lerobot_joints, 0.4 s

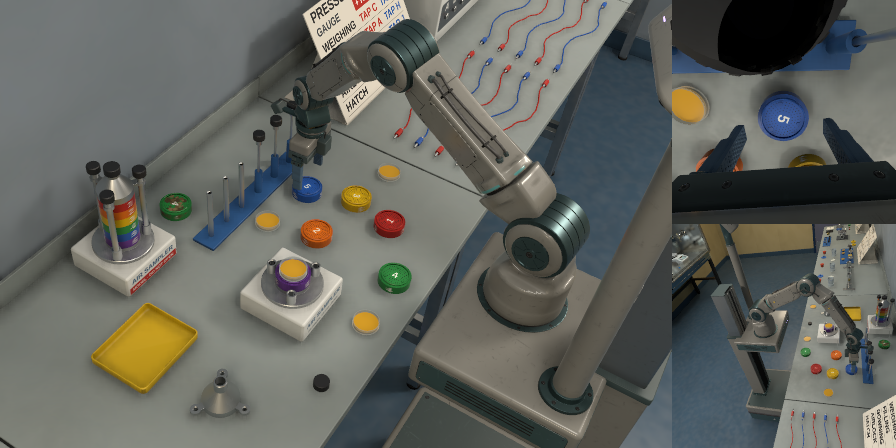R joints 6 54 -15 87 18 41 -32, 619 -157 64, 0 0 -100, 8 -100 0, 88. Torso joints 585. Base. Camera -51 996 1249, 32 -63 -71, -85 -52 8
{"j1.pos": 6.0, "j2.pos": 54.3, "j3.pos": -14.5, "j4.pos": 86.8, "j5.pos": 17.7, "j6.pos": 41.1, "j7.pos": -32.5, "grip.pos": 80, "t1.pos": 584.9, "forward.pos": 0.0, "left.pos": 0.0, "turn_left.pos": 0.0}

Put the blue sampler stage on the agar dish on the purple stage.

{"j1.pos": 5.8, "j2.pos": 56.4, "j3.pos": -14.9, "j4.pos": 86.5, "j5.pos": 19.4, "j6.pos": 39.4, "j7.pos": -33.7, "grip.pos": 80, "t1.pos": 585.3, "forward.pos": 0.0, "left.pos": 0.0, "turn_left.pos": 0.0}
